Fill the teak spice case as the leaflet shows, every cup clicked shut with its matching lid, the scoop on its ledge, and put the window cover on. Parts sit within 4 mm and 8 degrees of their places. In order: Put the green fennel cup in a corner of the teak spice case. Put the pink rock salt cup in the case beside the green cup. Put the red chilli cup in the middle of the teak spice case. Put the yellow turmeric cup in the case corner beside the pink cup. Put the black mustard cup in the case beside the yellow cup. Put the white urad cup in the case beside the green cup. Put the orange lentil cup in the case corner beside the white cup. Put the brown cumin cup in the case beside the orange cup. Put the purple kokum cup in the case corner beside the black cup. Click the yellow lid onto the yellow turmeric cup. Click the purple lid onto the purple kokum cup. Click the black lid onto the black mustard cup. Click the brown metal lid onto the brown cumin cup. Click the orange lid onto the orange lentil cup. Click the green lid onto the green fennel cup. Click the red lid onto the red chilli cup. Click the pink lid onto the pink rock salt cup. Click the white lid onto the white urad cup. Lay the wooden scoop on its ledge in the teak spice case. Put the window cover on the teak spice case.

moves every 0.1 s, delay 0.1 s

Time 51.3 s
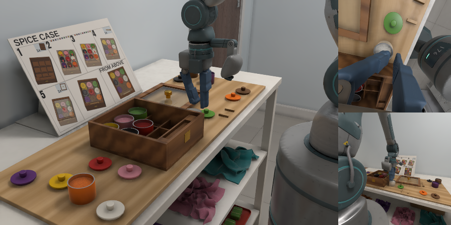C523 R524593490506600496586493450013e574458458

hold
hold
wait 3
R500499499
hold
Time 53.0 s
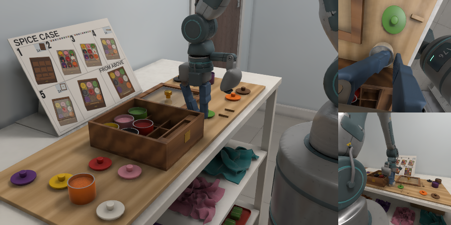C523 R524602489506600496586493450013e568460462

R502504499500500500488
hold
hold
hold
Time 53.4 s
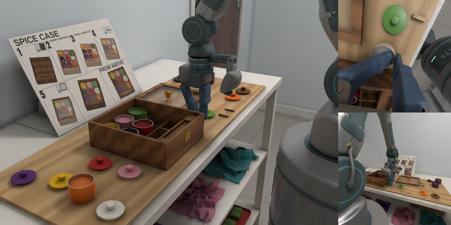C523 R524603489505600497586494450009e567461462

hold
hold
R501499499
R501488499
R501473499
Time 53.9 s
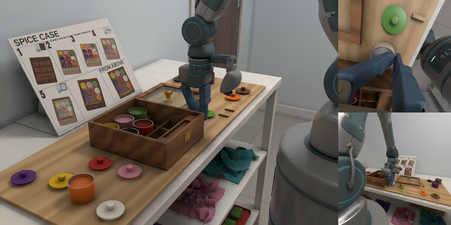C523 R524603489505600496586494450004e567461462

R501455499501500501500
R498446498501500502500
R484449492502500503500
R469460486503500504500
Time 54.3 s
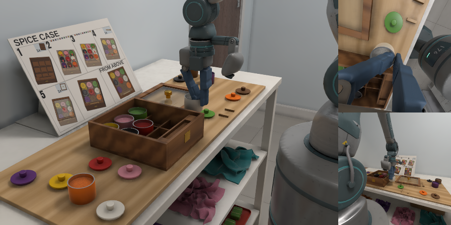C523 R524588489504600497586495450004e578456455

R455477481503499505500
R450492478503499506500
R454511480503500507500
R463524483503500507500
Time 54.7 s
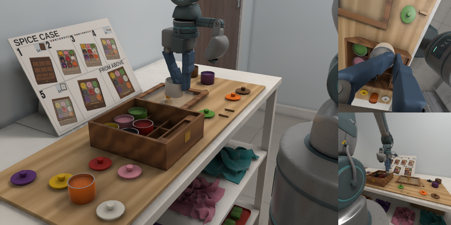C523 R508577482498600502587503450004e579455450

R479527490502500505500
R492523496501500503500
R500514500
R502507500
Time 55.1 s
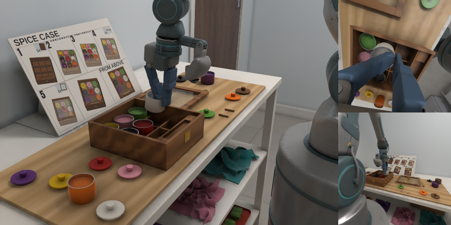C523 R497586477492600505586509450004e569458451

R501501500
R501500500
hold
hold
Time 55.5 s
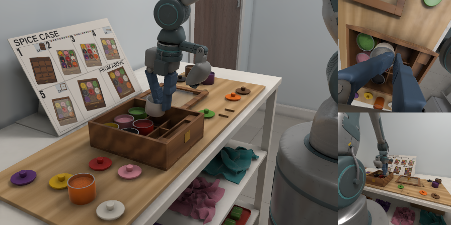C523 R497589477492600505586510450004e568459452

hold
hold
hold
R501498501
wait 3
R502501503
R502505506501500499500
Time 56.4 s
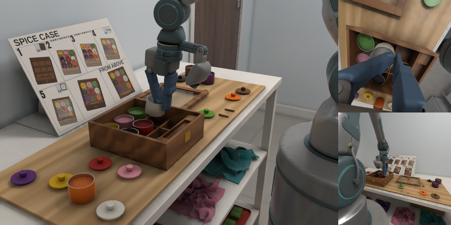C523 R497589477492600505586510450004e568459452

R501510506
R499513504
R501512501
R504508499
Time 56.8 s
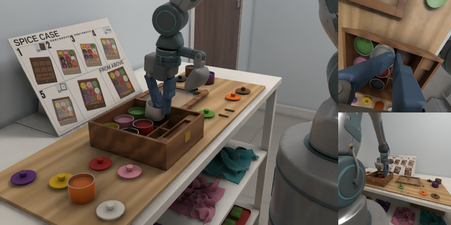C523 R496594479493600506586509451004e564460453

R506506498
R505505498500500500500
R503507500499500497500
R500508500497500494500
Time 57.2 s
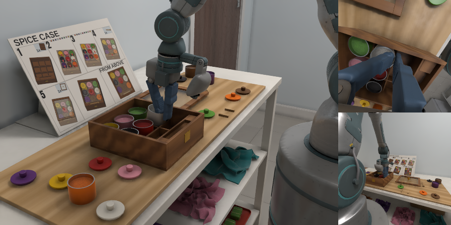C523 R498597478492600506587509451004e563461454

R499509501494500490500
R499507501493501488514
R499503501495501492507
R500500500
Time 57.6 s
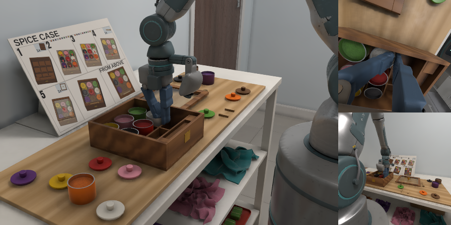C523 R497600479507600498586493450004e555466457

hold
hold
hold
R501487500
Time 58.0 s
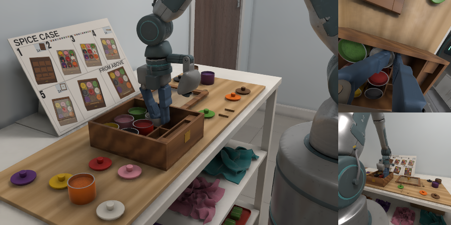C523 R497600479508600497586492450013e553467458

R500474498500501500500
R495462488500505501500
R490460476500510500500
R483470463500513500500
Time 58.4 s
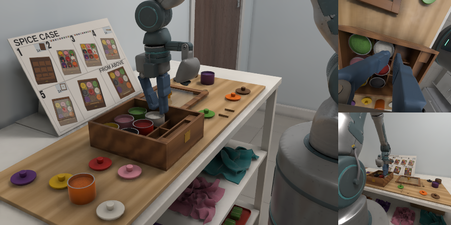C523 R496592477507600497585492448013e558464456

R478484454500513500500
R476494449499513500500
R476497448499513501500
R476499448499513501500
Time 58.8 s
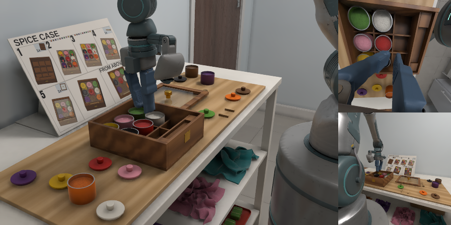C523 R486583457507600496572492431013e558462448

R476499448499513501500
R476500448499513501500
R476500448499513501500
R476500448499513501500
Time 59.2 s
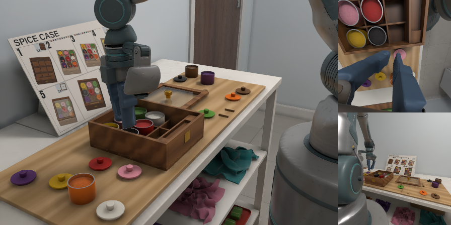C523 R477583438505600495560493420013e553465440

R475499448499513501500
R476499447499513501500
R476502447499513501500
R477510451500513501500
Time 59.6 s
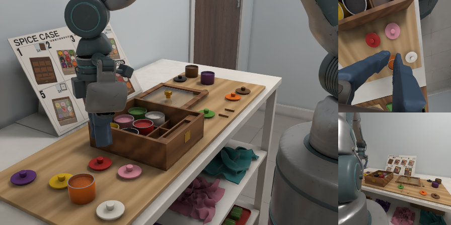C523 R466583414504600494542493410013e546470432

R479518457500512501500
R487521472499509501500
R495519487499507501500
R499512497
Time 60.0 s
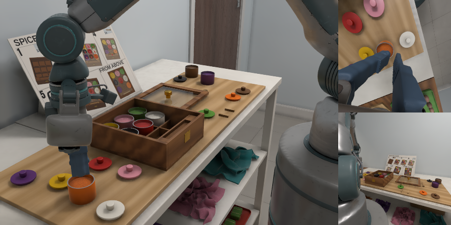C523 R459591399503600494528494404013e538478423

R500506499
hold
hold
hold
R501499500
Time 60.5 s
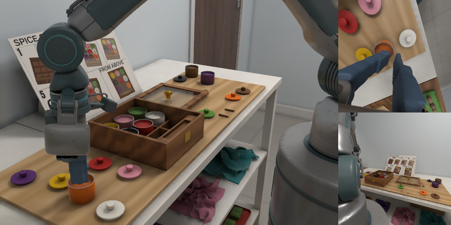C523 R458593398502600494526494404013e536479423

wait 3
R502506500
R502514500
R502522501
R502522501
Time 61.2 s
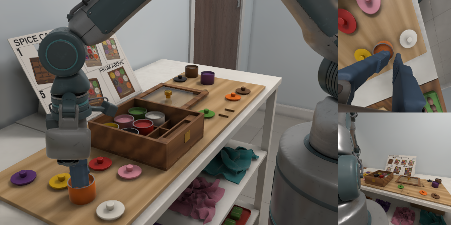C523 R458596398502600494526493404013e535480422

R501516501
R501506500
hold
R501503499500500500488
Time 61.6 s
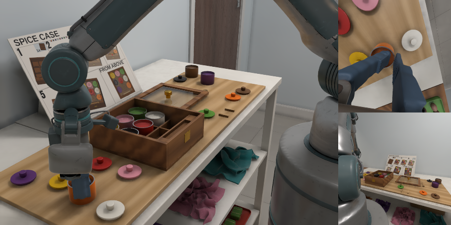C523 R458602399502600494526494404012e532483422

hold
hold
hold
hold
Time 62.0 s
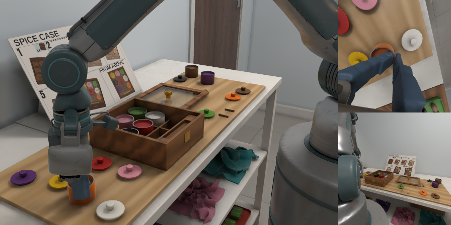C523 R458603398502600494526494404005e532483421

R502501501
R502494501
R501482501
R502466502500502501500
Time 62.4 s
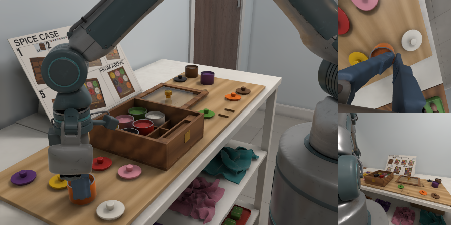C523 R458602399502600494526494404005e533483422

R504451506500505501500
R510451516500508500500
R518461529500511499500
R525476541500513499500
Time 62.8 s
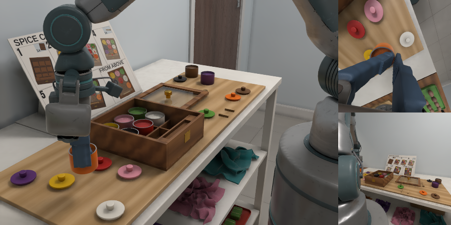C523 R461584403501600494518494402005e540475425

R529486546500514500500
R530493547500514500500
R530497547501514500500
R530498547501514500500
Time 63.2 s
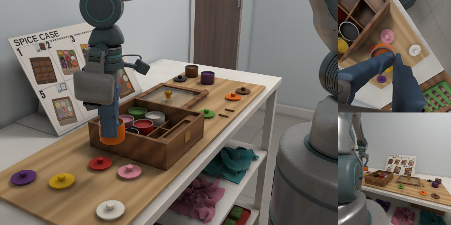C523 R472580422499600492498492400005e552466434

R531498547501513500500
R531497548501513499500
R530497548501514499500
R530497548501514500500
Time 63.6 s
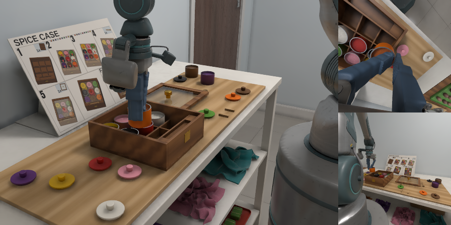C523 R483579442498600493479493403005e562461441

R530498548501514500500
R529503547501513500500
R527512544501513499500
R520518534501512500500
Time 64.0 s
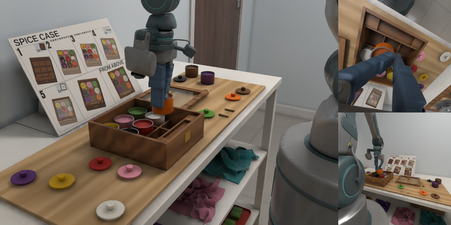C523 R494579459496600493462492408005e570457447

R511519519501509500500
R505515507501505500500
R502509502
hold
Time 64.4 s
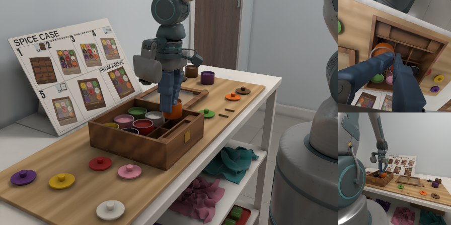C523 R499587468496600494450493413005e569458451

R501500500500500500500
hold
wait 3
R506502500498500498500
R509506500497500497500
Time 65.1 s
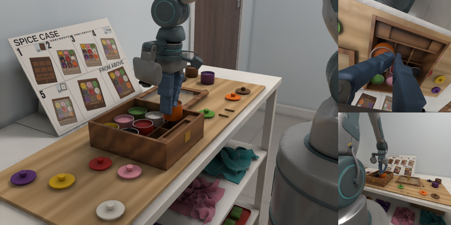C523 R499588468496600494450493414005e568459451

R507514500498500497500
R504519500
R501520499
R501517499
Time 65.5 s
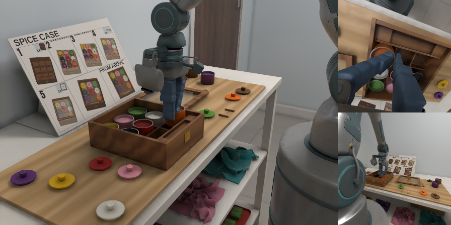C523 R501592468499600492450493414005e564461453

R500513499
R500510500500500500514
R501505500500500500507
hold
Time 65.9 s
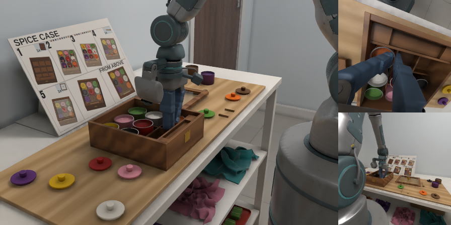C523 R501600468500600492450493414005e559463454

hold
hold
hold
R501489500
R501476502
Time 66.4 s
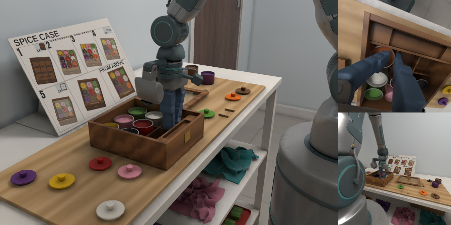C523 R501600468500600492450493414013e559463454

R503463512500500501500
R505460525
R507469540
R508482550
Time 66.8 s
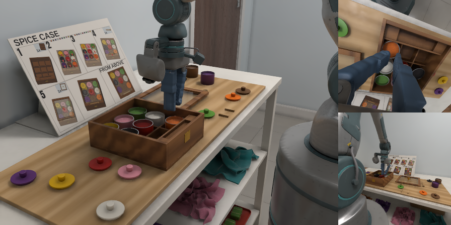C523 R501586475498600492450492414013e568459453

R510493556
R510497556
R511499556501500500500
R510498555
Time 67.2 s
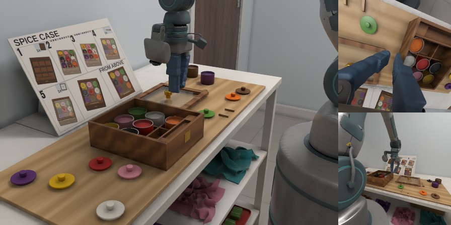C523 R505583497499600491450492414013e569460461

R510499555
R509500555
R509501556502500500500
R509500556
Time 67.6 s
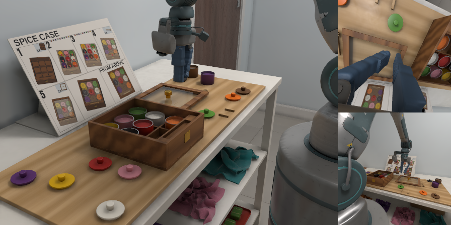C523 R508583520498600491450492414013e567464472

R509499555
R509499556
R509499556501500501500
R509499555
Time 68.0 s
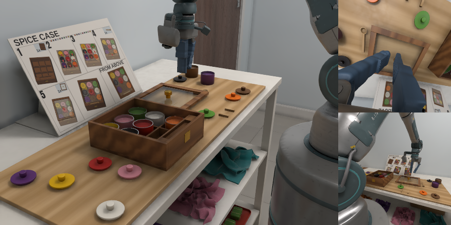C523 R511583543498600492450492414013e566470484

R508499555
R508499556
R509499557
R511499556
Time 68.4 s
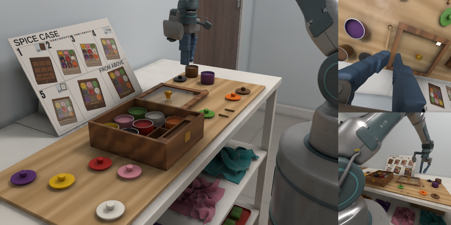C523 R514583564497600492450492414013e564479497

R510500555502501501500
R509502554
R507510550
R506518543
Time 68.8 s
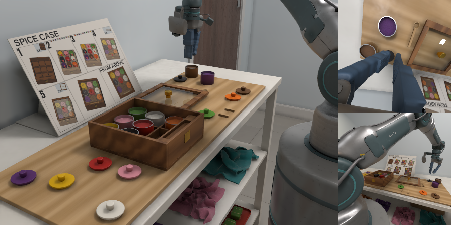C523 R518584590496600493450492414013e564493512

R504521527
R502518511
R500511501
R500505499
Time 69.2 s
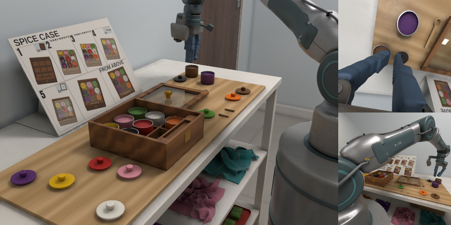C523 R519591600496600493450492414013e563507521

R500501499
hold
hold
hold
hold
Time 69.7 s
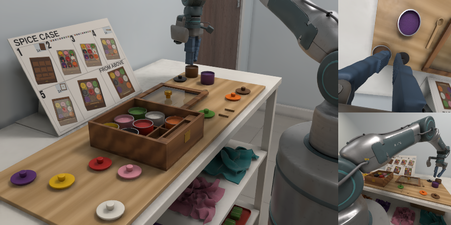C523 R519593600496600494450493414013e563507521

hold
hold
R499498497
hold
R499498497
R500499498
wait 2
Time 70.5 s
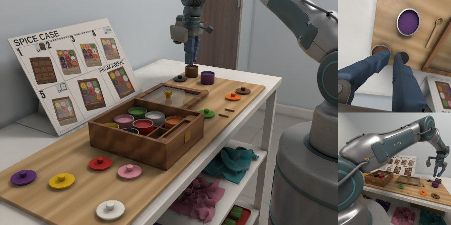C523 R519593600496600494450493414013e563507521

R499500501
R497502504
R497508504
R498513502
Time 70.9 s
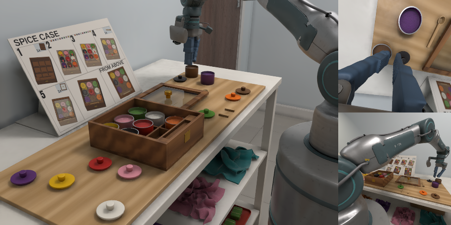C523 R518594601496600494450493414013e563509522

R499519500
R500522499
R500518498
R500507499
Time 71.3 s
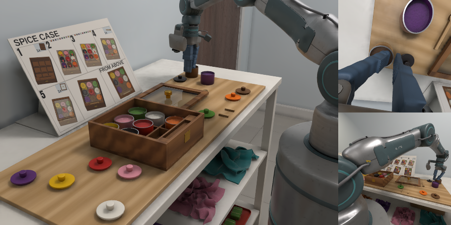C523 R518602602496600494450493414012e562513524

R500505498500500500488
hold
hold
hold
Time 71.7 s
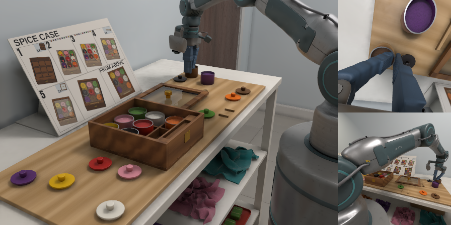C523 R518603602496600495450493414006e562514524

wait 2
R500497497
R500485496
R499471489
R496460476502499499500
